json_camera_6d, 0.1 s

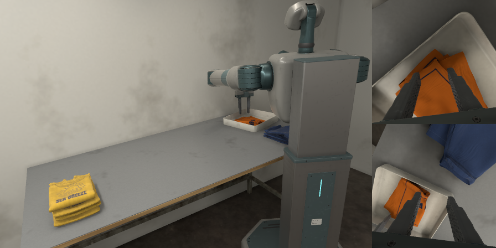R 553 -158 1608, -6 86 51, -52 41 -75, 50. L 436 -91 1922, 8 94 34, 98 -14 16, 52. Base. Camera 665, -8 -94 -34
{"right": {"position": [0.553, -0.158, 1.608], "rotation": [0.851, 0.308, -0.426, -0.523, 0.410, -0.747], "gripper": 0.050}, "left": {"position": [0.436, -0.091, 1.922], "rotation": [-0.202, -0.314, 0.927, 0.976, -0.142, 0.165], "gripper": 0.052}, "base": [0.000, 0.000, 0.000]}

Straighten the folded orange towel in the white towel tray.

{"right": {"position": [0.553, -0.158, 1.609], "rotation": [0.851, 0.308, -0.426, -0.523, 0.410, -0.747], "gripper": 0.050}, "left": {"position": [0.433, -0.098, 1.929], "rotation": [-0.186, -0.317, 0.930, 0.979, -0.137, 0.149], "gripper": 0.052}, "base": [0.000, 0.000, 0.000]}
